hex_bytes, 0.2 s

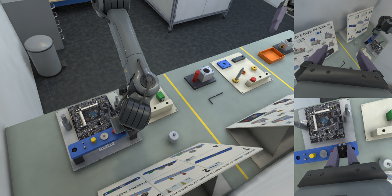R -42 597 346, -19 91 38, 88 -1 47, 27. L 472 324 534, -33 66 -67, -94 -15 32, 94. Base. Camera 1563, 5 79 62, 100 -7 0

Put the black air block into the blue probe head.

8067FC7F7800800800FE7800800800800800800000800800800
